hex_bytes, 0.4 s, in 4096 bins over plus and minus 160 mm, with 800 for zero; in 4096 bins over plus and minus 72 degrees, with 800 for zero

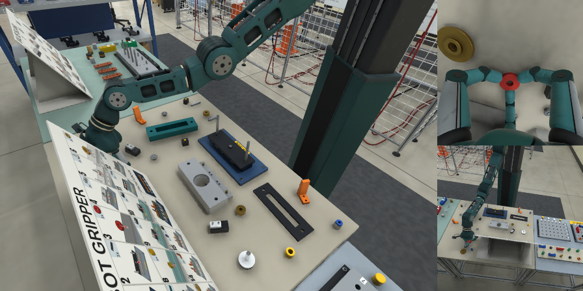R -296 554 482, 0 100 0, 84 0 55, 29, tips 0 -24 135, 19 11 135, -19 11 135. Base. Camera 551, 2 68 73, 100 -4 0

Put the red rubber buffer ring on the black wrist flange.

7FF8046BA800800800E7180080C7FD800800800800800800800800800
